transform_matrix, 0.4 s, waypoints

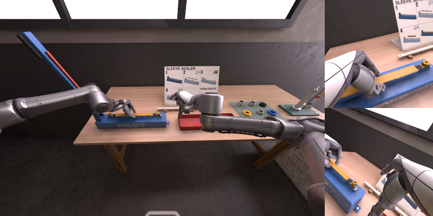R 605 -68 167, 29 31 -91, 87 31 39, 74, tips 9 -10 133, 17 112 134, 6 47 80, -11 43 72. L 630 176 86, 1 -44 -90, -100 -3 0, 7, tips 16 -34 134, 17 -66 135, 7 -47 76, -11 -44 68. Base. Head 0 40. Camera 141 1 553, 76 0 -65, 0 -100 0
right matrix: -0.403 0.867 0.293 0.605 0.899 0.314 0.305 -0.068 0.173 0.386 -0.906 0.167; gripper: 0.074; thumb: 0.009 -0.010 0.133; index: 0.017 0.112 0.134; middle: 0.006 0.047 0.080; ring: -0.011 0.043 0.072
left matrix: 0.028 -1.000 0.014 0.630 -0.897 -0.031 -0.442 0.176 0.442 0.000 -0.897 0.086; gripper: 0.007; thumb: 0.016 -0.034 0.134; index: 0.017 -0.066 0.135; middle: 0.007 -0.047 0.076; ring: -0.011 -0.044 0.068
base: 0.000 0.000 0.000
head: -0.001 0.698

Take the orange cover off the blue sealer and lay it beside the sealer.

right matrix: -0.403 0.867 0.293 0.605 0.899 0.314 0.306 -0.069 0.173 0.387 -0.906 0.167; gripper: 0.073; middle: 0.007 0.047 0.080; ring: -0.010 0.043 0.072
left matrix: 0.027 -1.000 0.013 0.630 -0.896 -0.030 -0.442 0.176 0.443 0.001 -0.897 0.099; gripper: 0.000; thumb: 0.019 -0.065 0.120; index: 0.023 -0.033 0.120; middle: 0.007 -0.048 0.072; ring: -0.011 -0.045 0.063
